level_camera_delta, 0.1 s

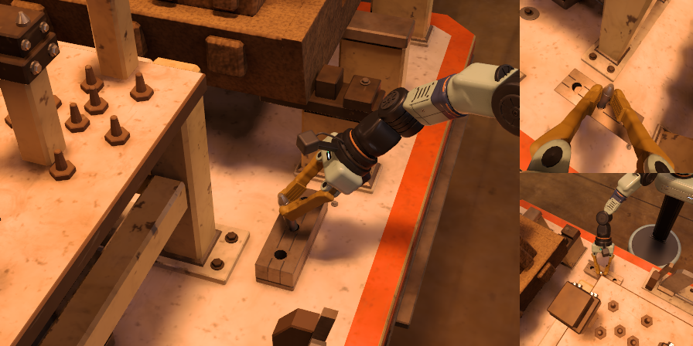R 23 841 845, -69 72 -4, -5 0 100, 15. Camera 934, -2 68 74, 100 3 0

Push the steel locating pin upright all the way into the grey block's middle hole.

R500501500500500501485
